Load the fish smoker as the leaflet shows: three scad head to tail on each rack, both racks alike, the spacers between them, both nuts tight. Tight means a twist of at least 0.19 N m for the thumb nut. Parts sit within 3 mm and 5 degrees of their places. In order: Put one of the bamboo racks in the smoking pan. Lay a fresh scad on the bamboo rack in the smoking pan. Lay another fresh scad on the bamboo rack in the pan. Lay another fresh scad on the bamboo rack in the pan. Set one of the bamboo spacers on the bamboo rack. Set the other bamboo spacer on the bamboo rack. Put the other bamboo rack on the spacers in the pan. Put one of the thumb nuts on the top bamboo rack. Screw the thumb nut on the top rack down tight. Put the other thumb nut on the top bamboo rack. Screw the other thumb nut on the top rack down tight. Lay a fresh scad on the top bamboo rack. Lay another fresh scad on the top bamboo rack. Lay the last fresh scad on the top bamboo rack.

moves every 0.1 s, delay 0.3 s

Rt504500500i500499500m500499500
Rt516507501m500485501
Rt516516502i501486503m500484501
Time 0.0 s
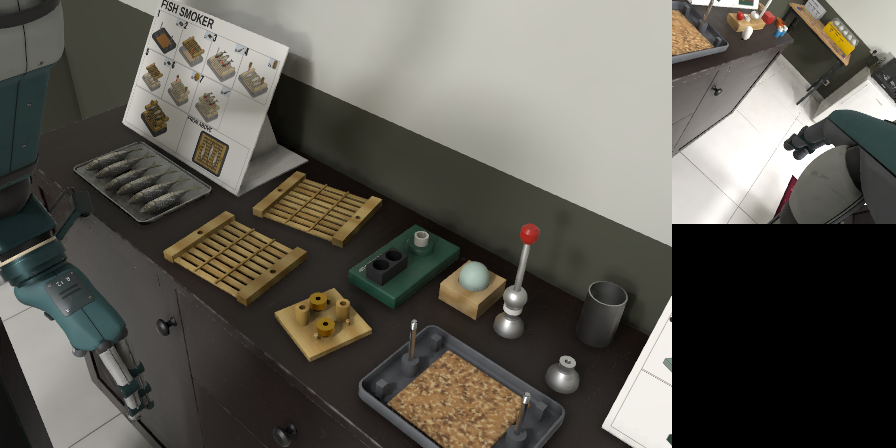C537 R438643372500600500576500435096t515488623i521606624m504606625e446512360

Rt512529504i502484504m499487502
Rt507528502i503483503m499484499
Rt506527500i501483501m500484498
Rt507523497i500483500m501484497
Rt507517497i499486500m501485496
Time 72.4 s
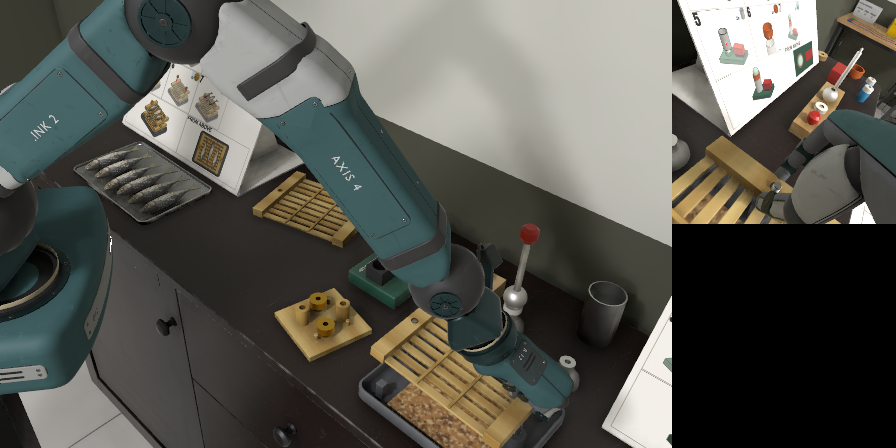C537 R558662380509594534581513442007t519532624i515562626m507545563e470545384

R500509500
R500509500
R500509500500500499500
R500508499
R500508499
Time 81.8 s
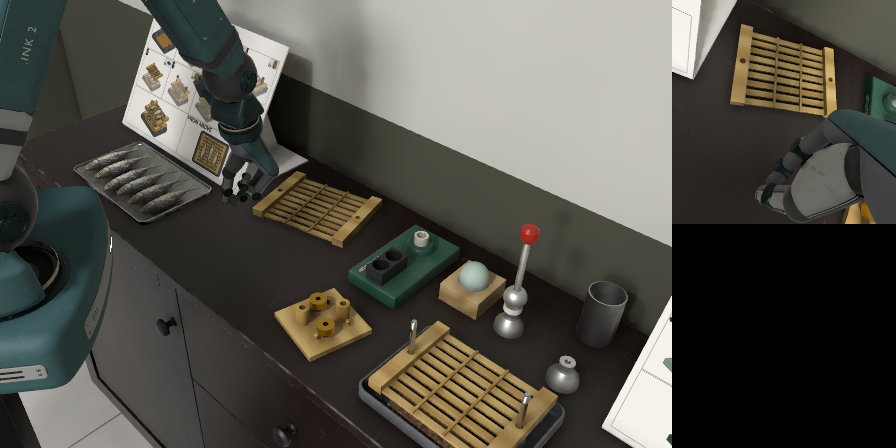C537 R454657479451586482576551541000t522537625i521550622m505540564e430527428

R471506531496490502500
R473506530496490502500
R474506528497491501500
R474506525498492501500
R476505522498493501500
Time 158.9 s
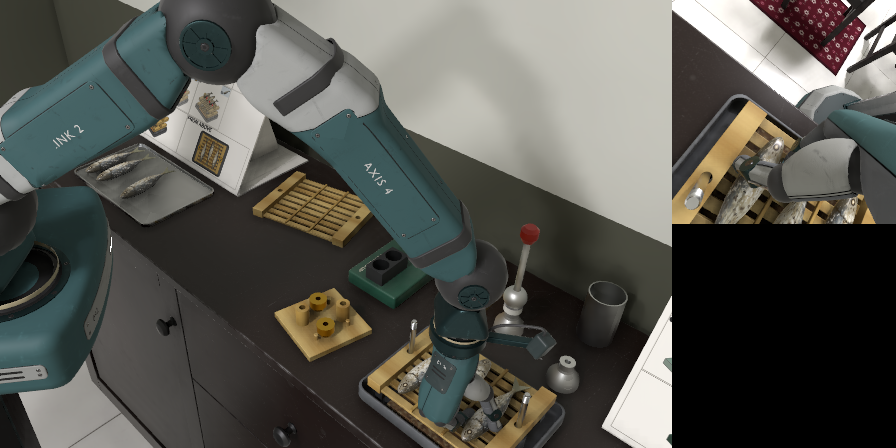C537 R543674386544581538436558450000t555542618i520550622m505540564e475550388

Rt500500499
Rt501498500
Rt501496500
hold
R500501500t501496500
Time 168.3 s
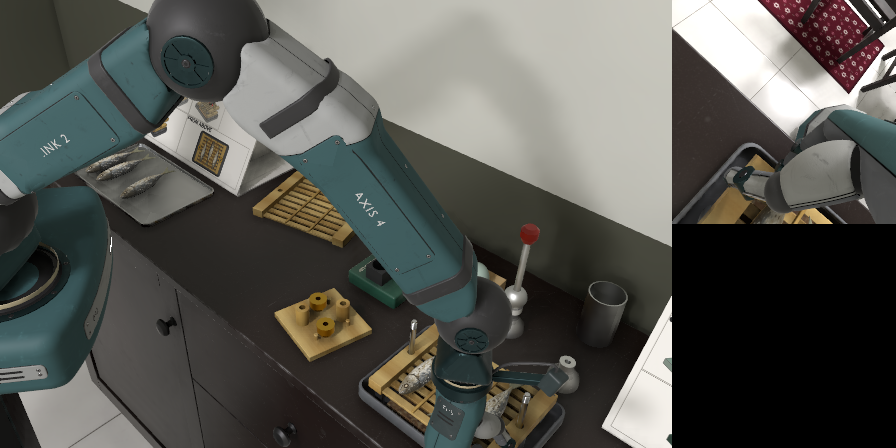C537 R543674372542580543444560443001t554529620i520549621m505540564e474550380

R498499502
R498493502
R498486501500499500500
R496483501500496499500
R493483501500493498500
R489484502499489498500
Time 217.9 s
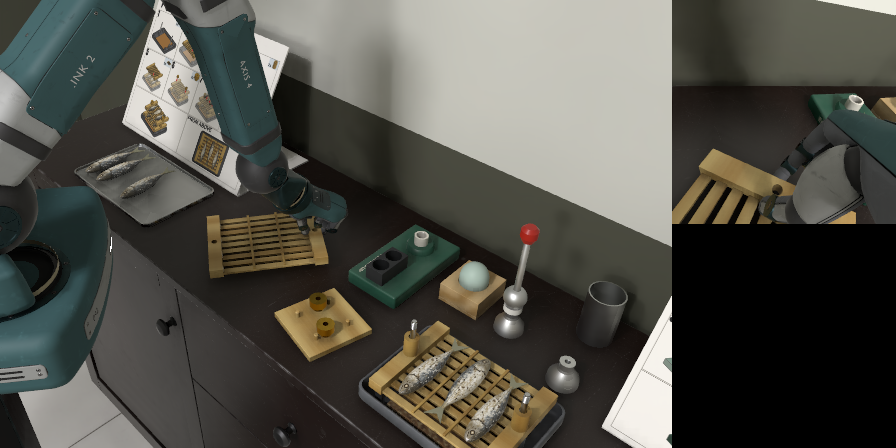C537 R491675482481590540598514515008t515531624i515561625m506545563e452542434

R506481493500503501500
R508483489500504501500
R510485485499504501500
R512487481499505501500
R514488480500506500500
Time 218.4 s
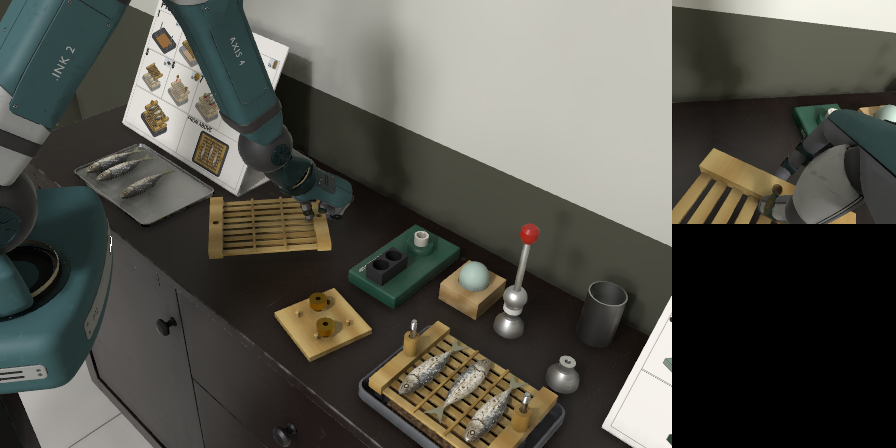C537 R494664479482590540598516509008t515531624i515561625m506545563e447534427

R514489479500506500500
R514490479499506500500
R515490479499506500500
R516490478500506500500
R516490477500506500500
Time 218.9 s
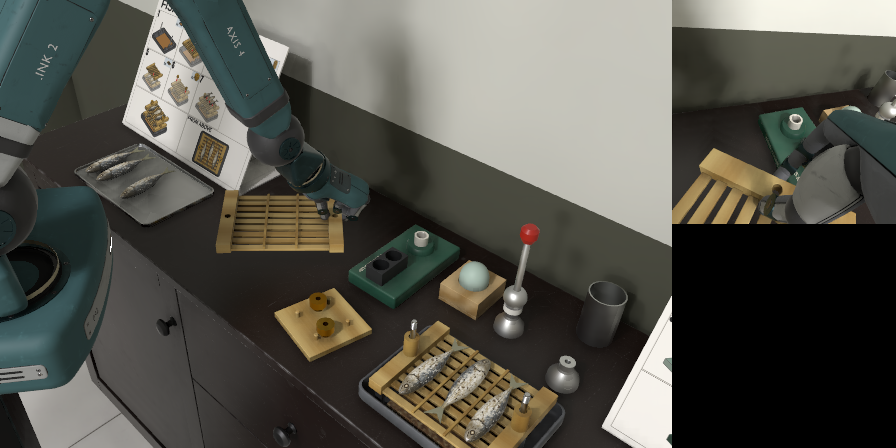C537 R502658468485590541599516499008t515531624i515561625m506545563e446530419

R515491477500506501500
R515491476500506501500
R515493474500507500500
R514496472500507500500
R513498471500507500500
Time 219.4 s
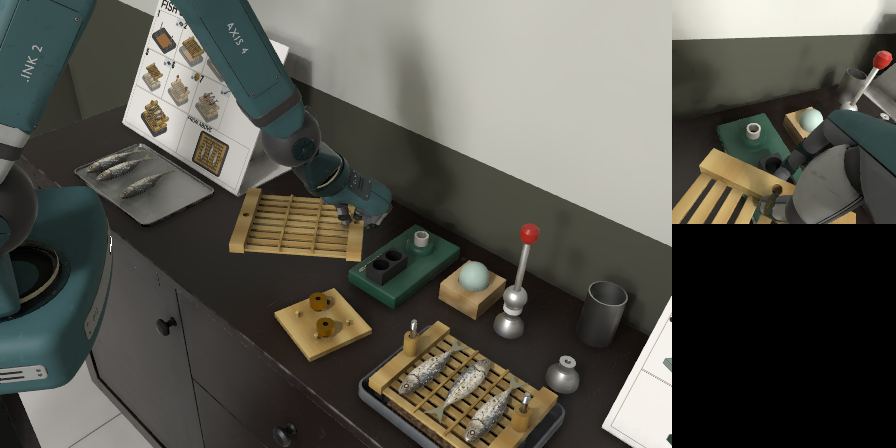C537 R510653456490590543598517487008t515531624i515561625m506545563e445527412

R513498471500507500500
R513497472500507500500
R513497472500507500500
R513498471500507500500
R513498471500507500500
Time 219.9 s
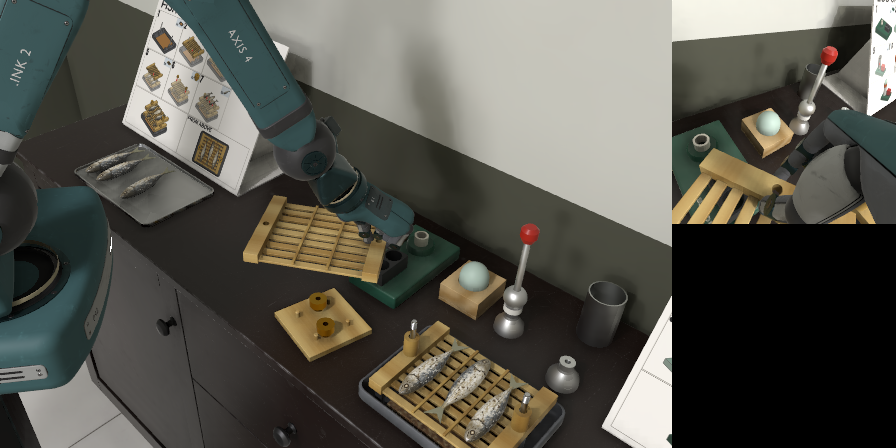C537 R518651441496590544595517474008t515531624i515561625m506545563e446526406

R512497471500507500500
R511496471500507500500
R511497471500507500500
R511499472500507500500
R512500472500507500500
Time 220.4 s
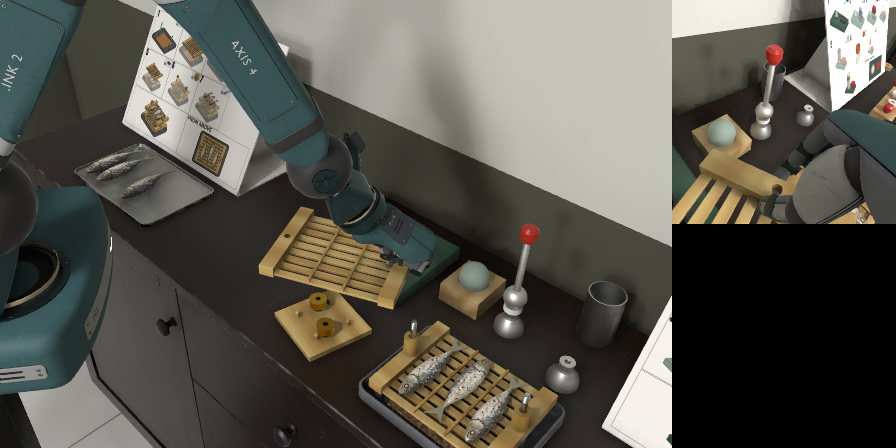C537 R525649426503590544591516461008t515531624i515561625m506545563e447526401

R513500471500507500500
R513499471500507500500
R513499472500507500500
R513500473501507500500
R513500474501507500500
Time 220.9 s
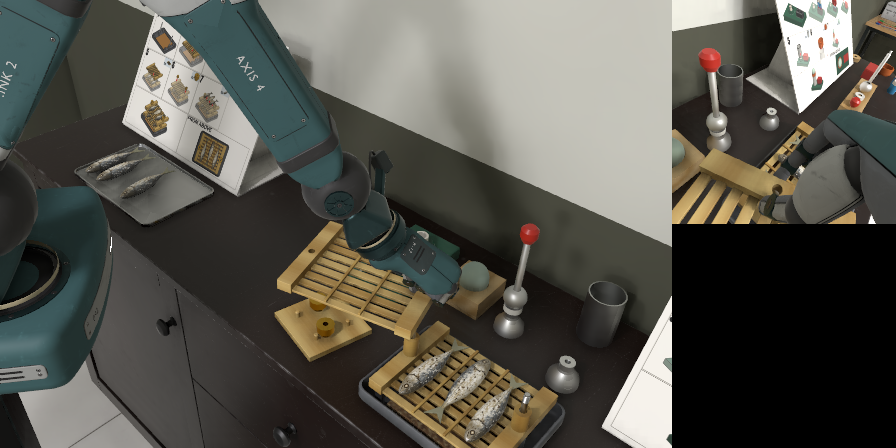C537 R532649411509589544585516450008t515531624i515561625m506545563e450527396

R512500474500506500500
R512499473500506499500
R512500474501506499500
R513501476501506500500
R515501478500505500500
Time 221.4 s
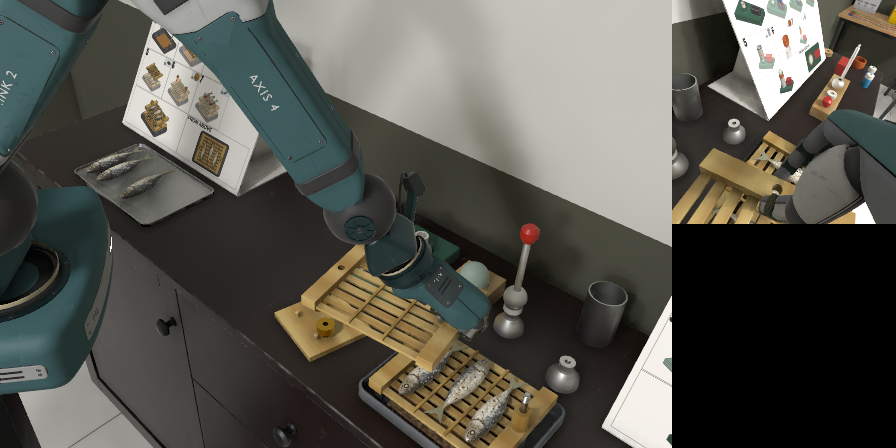C537 R539649397514589543578517440008t515531624i515561625m506545563e453529391

R516500479500504499500
R517499481500504499500
R517500483501504500500
R517501485501503500500
R517503486500503500500
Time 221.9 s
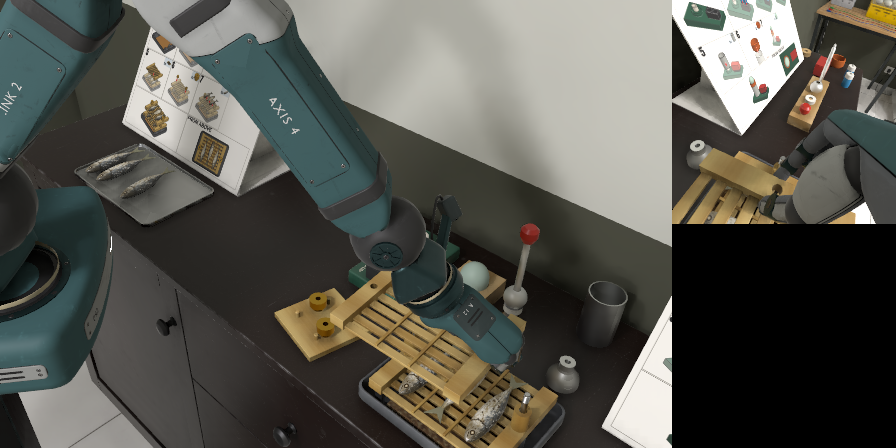C537 R548649386519588543572516433008t515531624i515561625m506545563e458533387

R516506488
R513509491500502499500
R507506495
hold
R499500500
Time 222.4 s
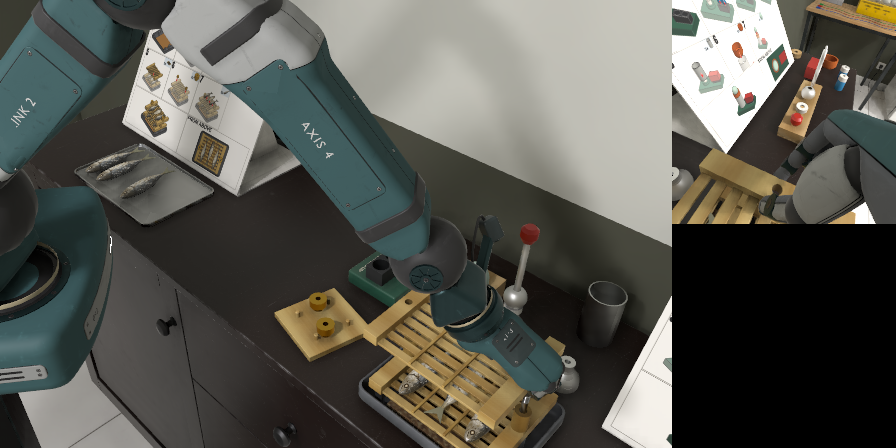C537 R557652379522588542569517430008t515531624i515561625m506545563e464538384

hold
Rt506530487
R500501501
R500502502
R500503503
R500503502500499500500
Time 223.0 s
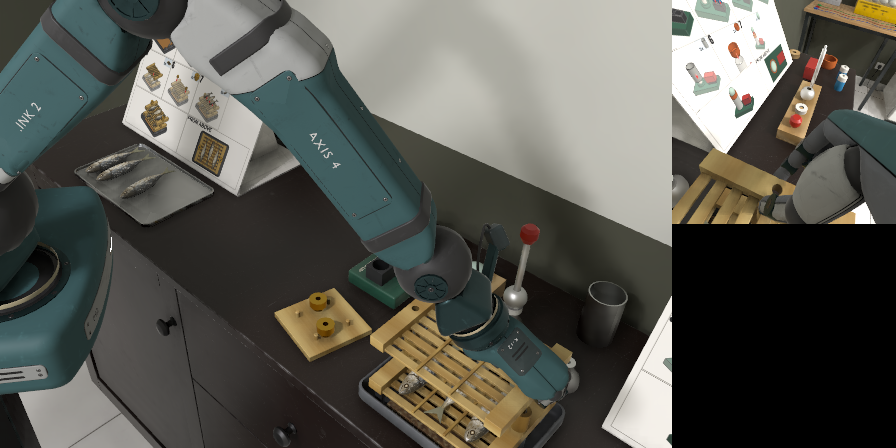C537 R558653379522588542569516429007t515531624i515561625m506545563e464539384

hold
R500500501
hold
hold
hold
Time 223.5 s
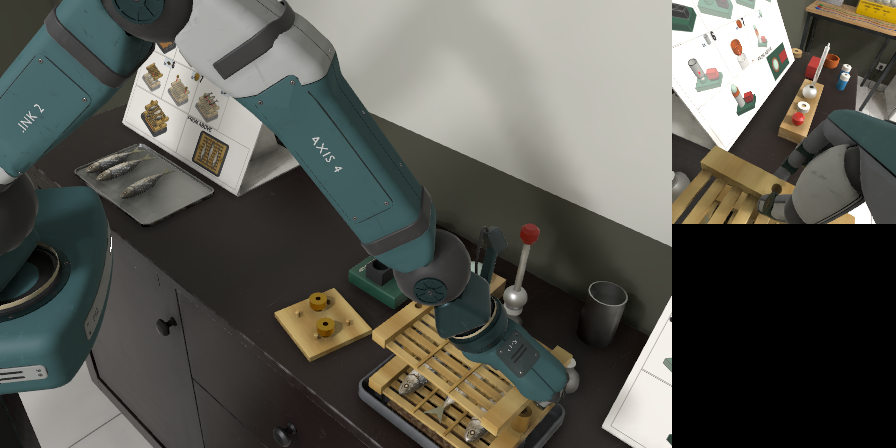C537 R558654380522588542569516430007t516531624i515561625m506545563e465539384

R500499501499499500500
R500499501499498501500
R500499501499498501500
R501500500499498500500
R501500500499498500500
hold
R500499501
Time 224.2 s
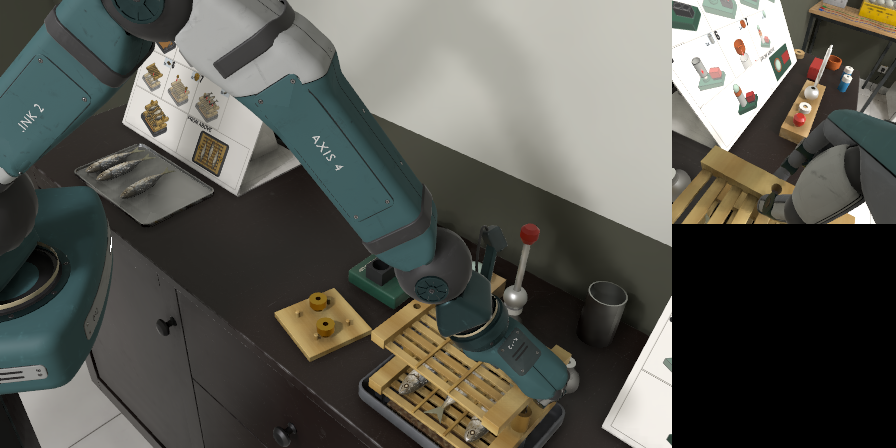C537 R558654380521589541571515431007t516531624i515561625m506545563e465539384

hold
hold
R500500500500499500500t503530488
R500501500
R500502500500499501500
R500503500
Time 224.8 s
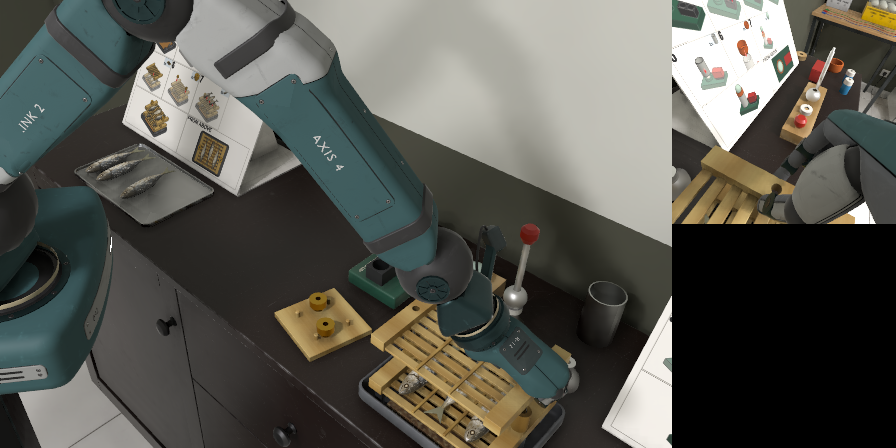C537 R558654380520589540572515432007t516531624i515561625m506545563e465539384

R500503500
R500502500
R500503501500500500500
R500504501
hold
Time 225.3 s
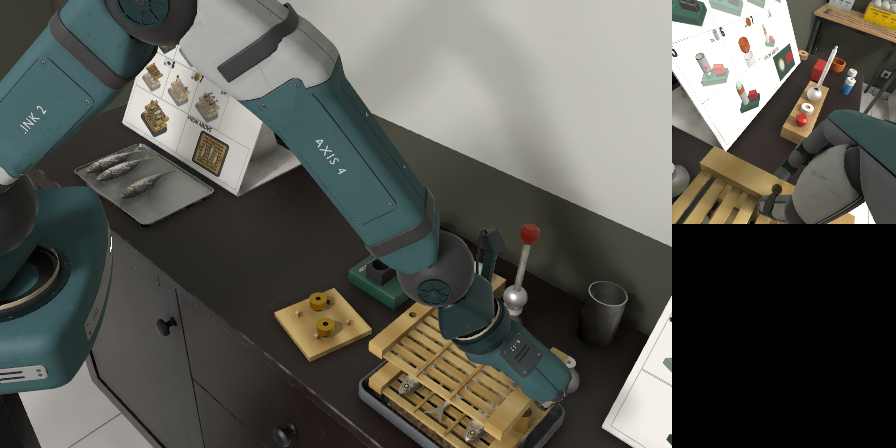C537 R558655379519590540573515433008t516531624i515561625m506545563e466540384

R500502500
hold
hold
hold
hold
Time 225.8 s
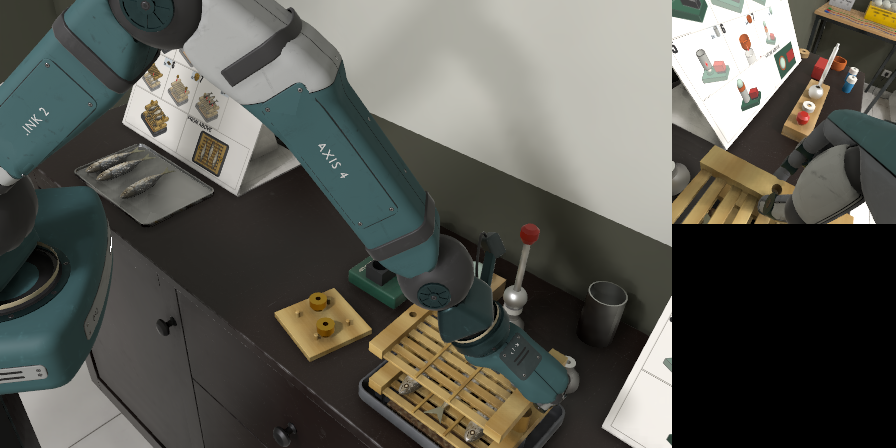C537 R558657380519590540573515433007t516531624i515561625m506545563e467541384

R500500499500500499500
R500500498500501499500
hold
R500500498500501499500
hold
R500500498500501499500
hold
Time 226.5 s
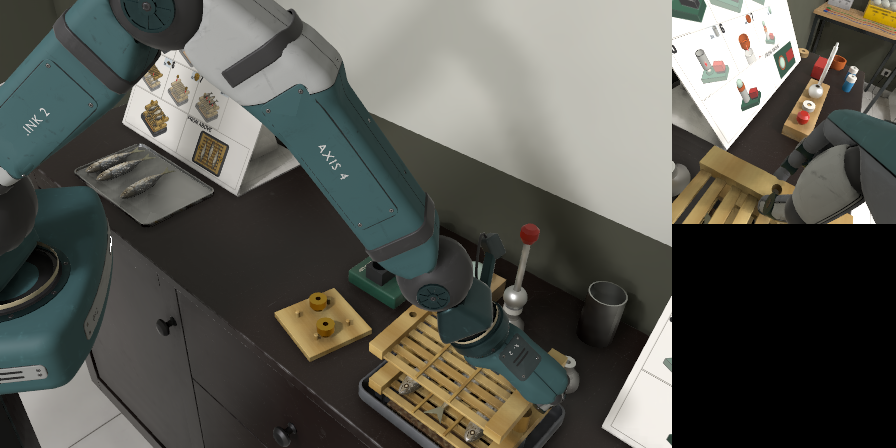C537 R558657380520589541572515432007t516531624i515561625m506545563e467541384

R500499498500501499500
hold
R499500498500501499500
hold
R500500499501501500500
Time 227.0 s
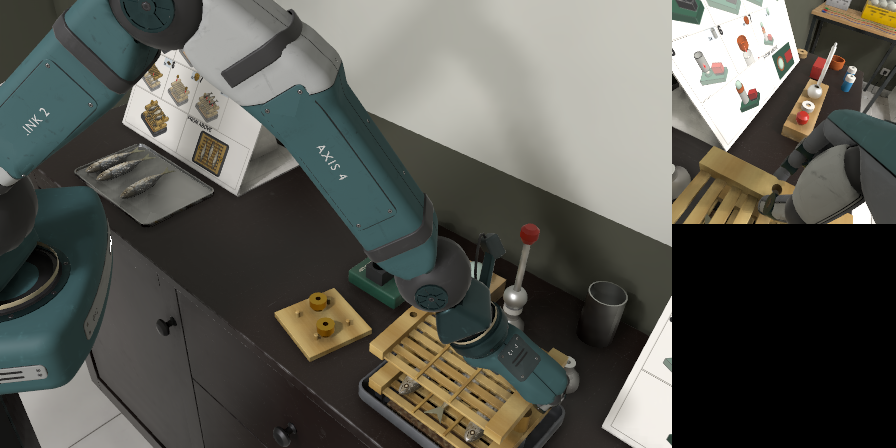C537 R558657380521589541572514432008t515531624i515561625m506545563e467541384

hold
R500500500
hold
hold
R500501500
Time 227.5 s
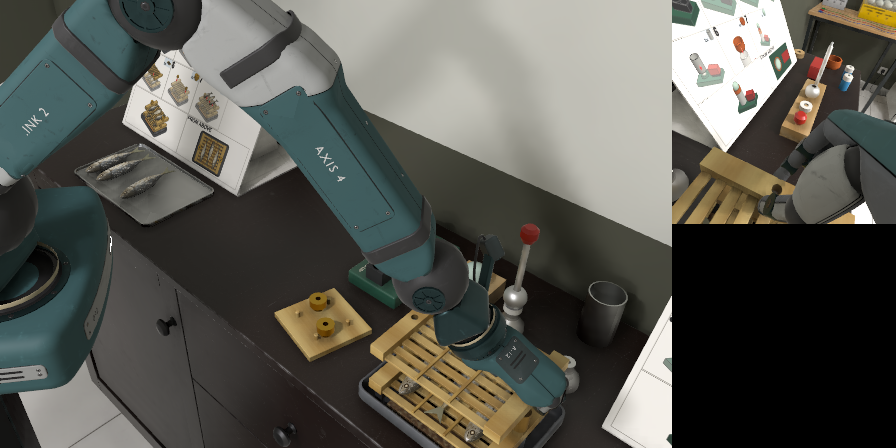C537 R558657379522588541571514431008t515531624i515561625m506545563e467541384

R500501500500499501500
R500502500499499501500
R500503501499499501500
R500503501499499501500
R500504501
R500505501
R500505500
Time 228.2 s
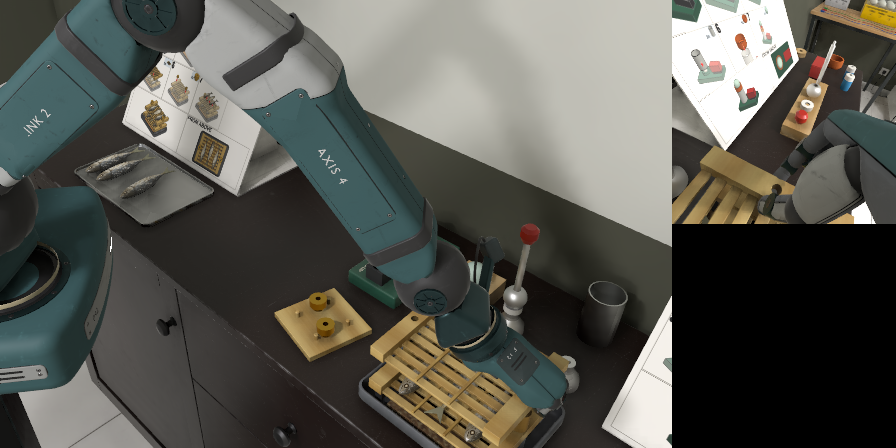C537 R558658379521589541572515432008t516531624i515561625m506545563e467542383

R500505500500500500500
R500505500
R500505501
R500504501
R500503500
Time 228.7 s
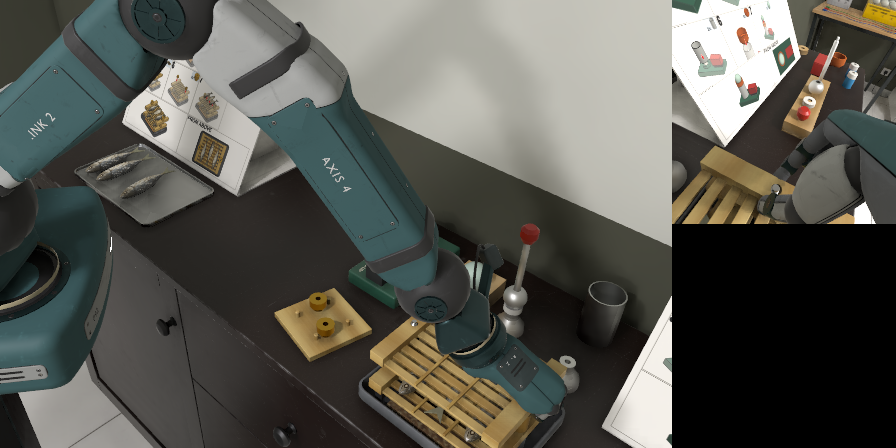C537 R558661379520589540572514432008t516531624i515561625m506545563e469543383

hold
hold
hold
Rt502524491i504478491
Rt501518494i503483494
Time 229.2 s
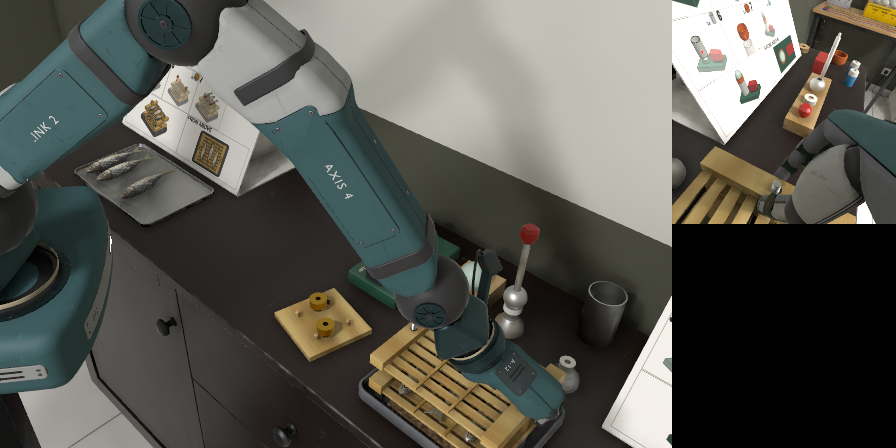C537 R558662379520589540572514432008t516531624i515561625m506545563e470544383

Rt501514496i502487496
Rt501511497i502490497
Rt500509498i501492498
Rt500508498i501493498
Rt500506499i501495499
Rt500502500i500498500
Rt500499500i500501500
Rt500497500i500503500
Rt500495499i500505499
Rt499490499i500510499m500499505
Ri500508500m500499506
Rm500500506
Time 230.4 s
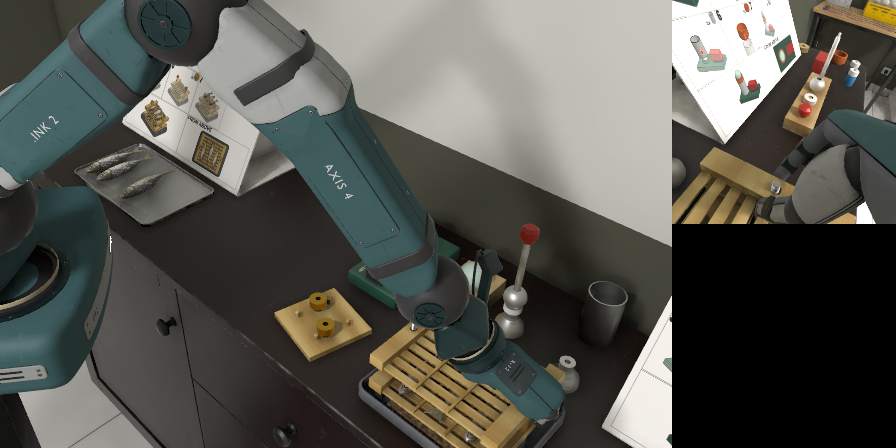C537 R558662379520589540572514432012t516528625i516564626m506545563e470544383

Rt500499500m500500506
Rt500502500m500500505
Rm500499504
hold
Rm500500501
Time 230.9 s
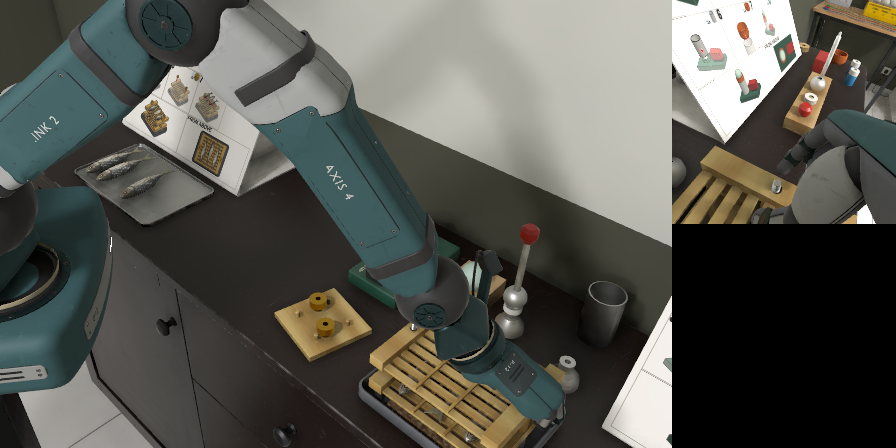C537 R558663380520589540572514432025t515519624i516573625m506544571e470544383

R500498500m500500501
R499490500
R497481501
R493478503499498500500
R489481506499497501500
R484488510498496501500
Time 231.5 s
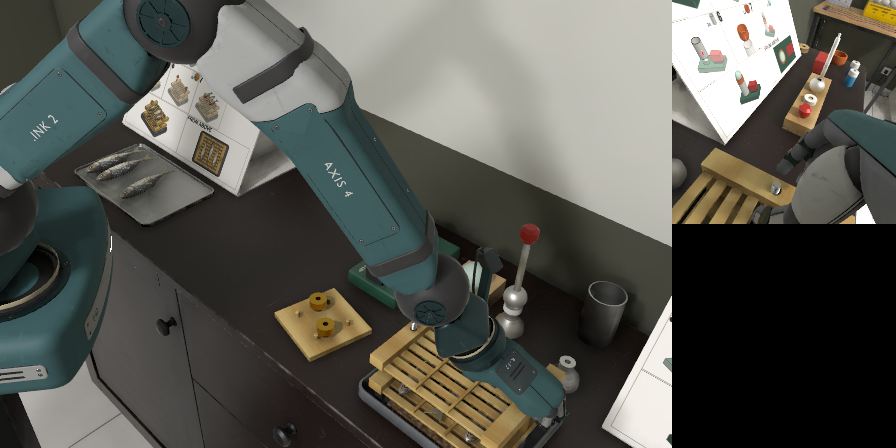C537 R558660380520589540572514432023t515521624i516573625m506543574e467541384

R479493514498494501500
R476495517497493501500
R475495518497493501500
R474495519497493502500
R474496519497492502500
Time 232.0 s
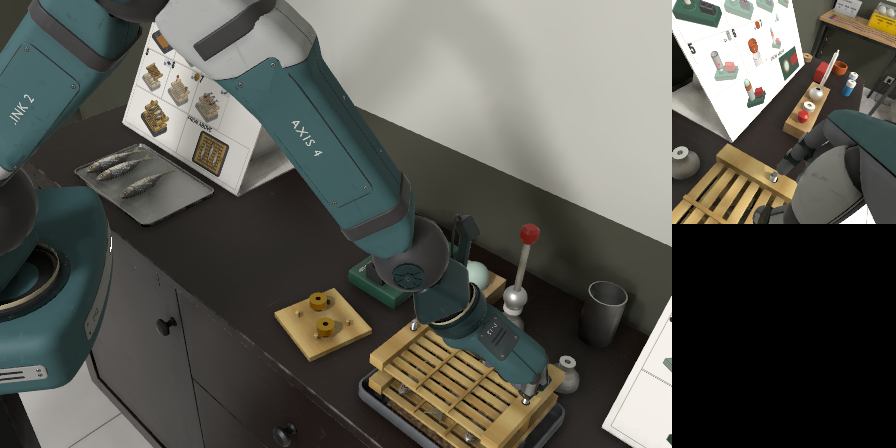C537 R549652384516591539577513437023t515521624i516573625m506543574e459534386

R473497520497492501500
R473499521497492501500
R474503522497491501500
R475507522497491500500
R476510523497491500500
